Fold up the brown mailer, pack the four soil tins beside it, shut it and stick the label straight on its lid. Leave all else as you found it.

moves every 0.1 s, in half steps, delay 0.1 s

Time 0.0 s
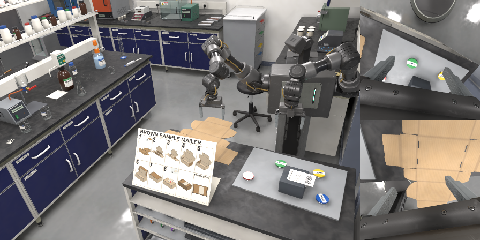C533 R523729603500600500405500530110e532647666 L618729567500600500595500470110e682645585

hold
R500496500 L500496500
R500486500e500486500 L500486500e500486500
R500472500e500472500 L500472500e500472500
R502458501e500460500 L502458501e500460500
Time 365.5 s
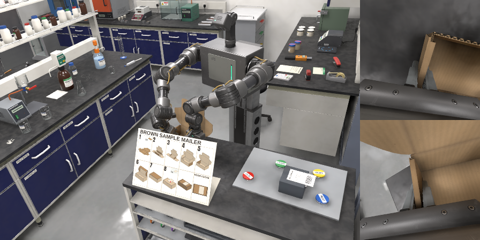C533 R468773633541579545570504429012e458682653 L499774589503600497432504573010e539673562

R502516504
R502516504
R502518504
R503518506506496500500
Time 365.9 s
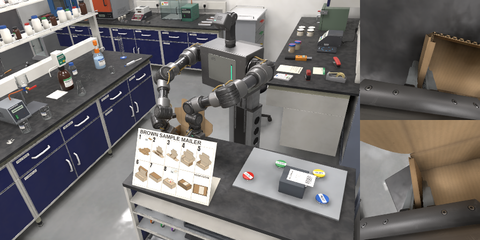C533 R468773633541580545570504429012e458683653 L499774589503600497432504573010e539673562

R503520506
R503522506
hold
R505524507
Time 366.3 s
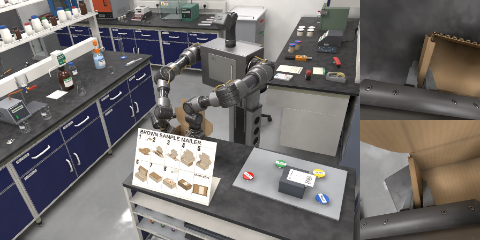C533 R467774633540580544570505429012e458683653 L499774589503600497432504573010e539673562

R505524507
R506524508
hold
hold
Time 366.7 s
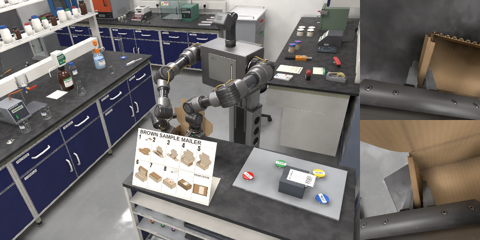C533 R467774632539581543570505429012e457683654 L499774590503600496432505573010e539673562

hold
hold
hold
hold
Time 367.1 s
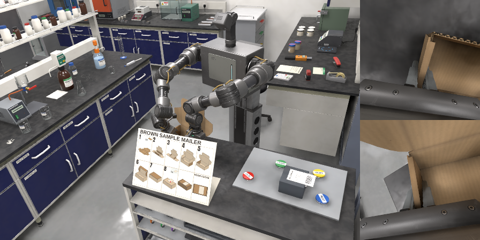C533 R467774632538582543570505429012e457683654 L499774590503600496432504573010e539673562

hold
R507518507510498493500
R506514505508498494500
R504510504507498495500 L497502500497500494500
R503504503506498497500 L497502503497500497500
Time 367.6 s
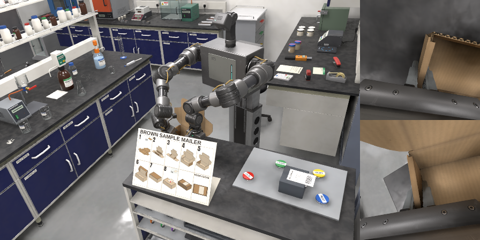C533 R467774632538582542570504429012e456683655 L499774590503600497432504573010e539673562

R501500501506500497500
R501496501504500498520 L499502501500500500522
R501494501
R503494503
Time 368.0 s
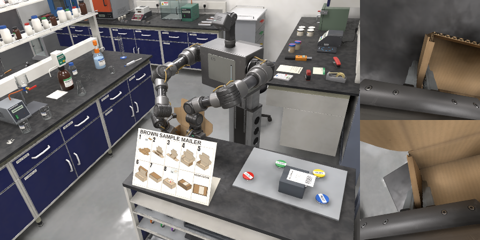C533 R467774632538583542570504429017e454682656 L499774590502600498431502572019e540673561

R502494504 L499498501
R500494503501500499500 L499494501
R499492501 L500492500
R499492501 L500490500
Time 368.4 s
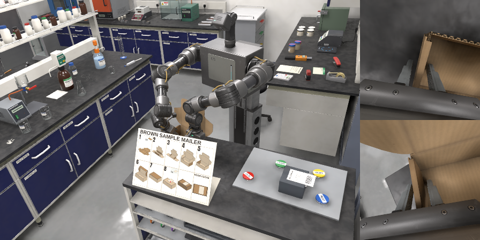C533 R467772632538582543570504429032e455681655 L499773590503600497431504572032e540673562

L501492499
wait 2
R500500500
hold
R500496500 L500496500
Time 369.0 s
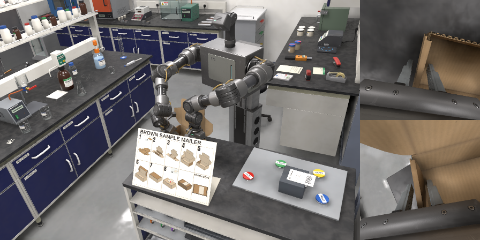C533 R467771632538582543570504429032e455680655 L499772590503600497431504572032e540671562

R500484500e499476501 L500484500e497482503
R500466500e499460501 L500466500e499466501
R501450501e499450501 L500450503e500454500
R501448501e499452501 L501448501e500452500
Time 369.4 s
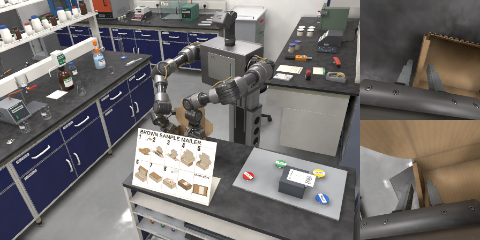C533 R467767632538582543570505429032e455675655 L499767590503600497431504572032e540668562

R501452501e499452501 L501452501e499452501
R500456500e500456500 L500458500e499456501
R500458500e500458500 L500458500e499458501
R500466500e501464499 L500464500e499464501
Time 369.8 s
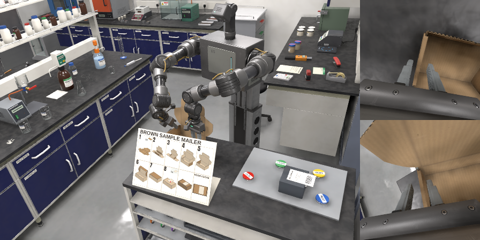C533 R467756632538582543570504429032e454665656 L499757590503600497431504572032e540658562

R500480500e503476497 L501478501e497478500
hold
hold
L499500499
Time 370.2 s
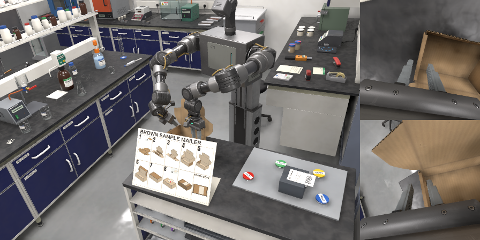C533 R467753632538582543570504429032e455660655 L499753590503600497431504572032e540653562

hold
hold
R495494506497502503500 L507496493501500499504
R486490509493502505500 L513494483504500498506
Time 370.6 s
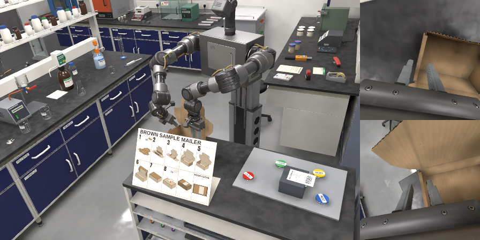C533 R467753632538582543570504429032e455660655 L499753590503600497431504573032e540653562

R475484512489504506500 L524492471508500497500
R469480515486510506504 L533490462510500495507
R468476517488518508500 L543490450511498494500
R474478519490526507500 L552494441511496494509
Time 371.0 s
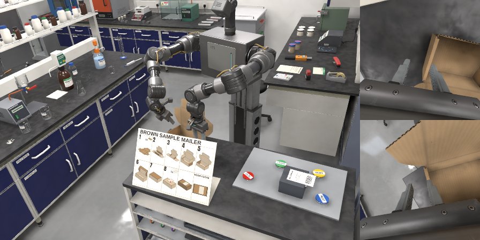C533 R461749635536587534566502425032e445656664 L504752583506600503431502573045e546652557

R478482521493530505500 L557496438508496494500
R481484521496534502500 L560498438507498495510
R482486519499534501500 L560498438505498494500e557490474
R484488518500532503500 L560500438505496494506e553490478
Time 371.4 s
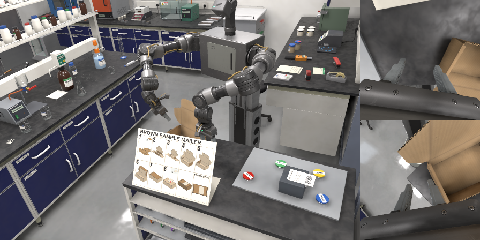C533 R457746639540589522548500412036e434654678 L516751570509599509430500571064e559651550

R484488518499532501500 L560500441505496494500
R484486518499532501503 L563504441505496494504
R484488518500532500500 L563506441504496496500
R484488518500532500496 L562508442503496497500
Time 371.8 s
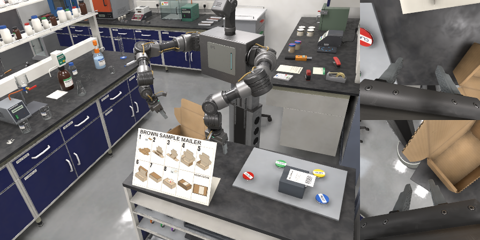C533 R453743643542590512526501404039e427654690 L529751558513598513428500569074e570650545

R487490517500532500500 L561512442501496499500
R487488517497532500497 L563516444501496499500e556520487
R491488519499532499500 L562518445500496497500e553522487
R492488520498532496500 L563518447499496499505
